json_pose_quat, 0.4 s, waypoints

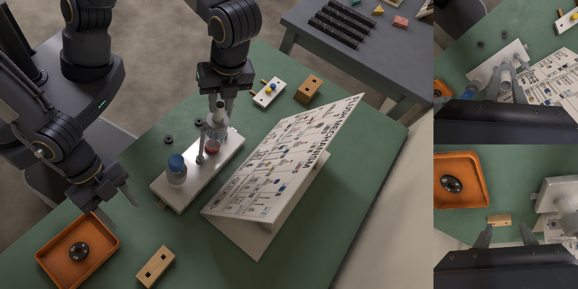R 498 -199 113, 55 -9 -83, 16 99 0, 55. L 562 97 234, 0 1 -100, 74 67 1, 25. Base. Camera 714 -297 758, -17 49 -86, 86 50 11
{"right": {"position": [0.498, -0.199, 0.113], "rotation": [0.293, 0.076, 0.953, -0.022], "gripper": 0.055}, "left": {"position": [0.562, 0.097, 0.234], "rotation": [0.000, -0.404, -0.915, -0.003], "gripper": 0.025}, "base": [0.000, 0.000, 0.000]}

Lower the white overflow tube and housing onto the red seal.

{"right": {"position": [0.498, -0.199, 0.114]}, "left": {"position": [0.562, 0.098, 0.201], "gripper": 0.016}}
